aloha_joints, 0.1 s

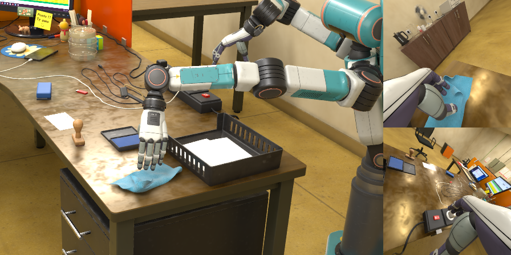R joints 127 14 -82 102 -105 97 -93, 546 79 172, 0 0 -100, 100 0 0, 93, tips 15 -10 122, 21 103 119, 4 105 123, -13 105 119, -28 101 98. L joints -54 141 34 28 101 -81 98, 665 636 58, 15 0 -99, 37 -93 6, 35, tips 15 -26 125, 21 -80 124, 4 -73 127, -14 -77 124, -32 -76 108. Torso joints 143. Camera 166 2120 858, 22 -89 -41, -96 -26 5
[-0.934, 2.458, 0.590, 0.486, 1.761, -1.408, 1.708, 0.38, 0.015, -0.026, 0.125, 0.021, -0.080, 0.124, 0.004, -0.073, 0.127, -0.014, -0.077, 0.124, -0.032, -0.076, 0.108, 2.222, 0.238, -1.428, 1.785, -1.825, 1.700, -1.631, 1.00, 0.015, -0.010, 0.122, 0.021, 0.103, 0.119, 0.004, 0.105, 0.123, -0.013, 0.105, 0.119, -0.028, 0.101, 0.098, 0.143]

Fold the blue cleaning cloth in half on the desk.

[-0.884, 2.431, 0.579, 0.578, 1.724, -1.359, 1.603, 1.00, 0.015, 0.009, 0.122, 0.021, -0.104, 0.119, 0.004, -0.101, 0.124, -0.012, -0.102, 0.121, -0.030, -0.097, 0.101, 2.221, 0.240, -1.428, 1.787, -1.825, 1.700, -1.630, 1.00, 0.015, -0.010, 0.122, 0.021, 0.103, 0.119, 0.004, 0.105, 0.123, -0.013, 0.105, 0.119, -0.028, 0.101, 0.098, 0.143]
